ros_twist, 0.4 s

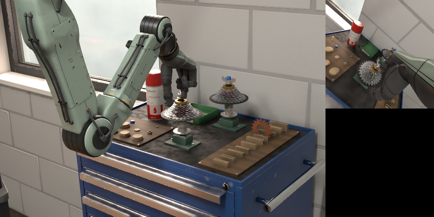R 511 216 169, 0 0 -100, 87 50 -1, 38, tips 19 16 148, 19 95 150, 8 53 90, -13 48 79. Base. Camera -190 -1109 656, 42 85 -33, 89 -45 -5

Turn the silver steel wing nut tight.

twist: {linear: {x: -0.021, y: 0.013, z: 0.002}, angular: {x: 0.00, y: 0.00, z: 0.00}}
gripper: {position: 0.037}
thumb: {thumb_x: 0.000, thumb_y: 0.000, thumb_z: 0.000}
index: {index_x: 0.001, index_y: 0.001, index_z: -0.002}
middle: {middle_x: 0.000, middle_y: 0.000, middle_z: 0.000}
ring: {ring_x: 0.000, ring_y: 0.000, ring_z: 0.000}
cmd_vel: {linear: {x: 0.000, y: 0.000}, angular: {z: 0.000}}
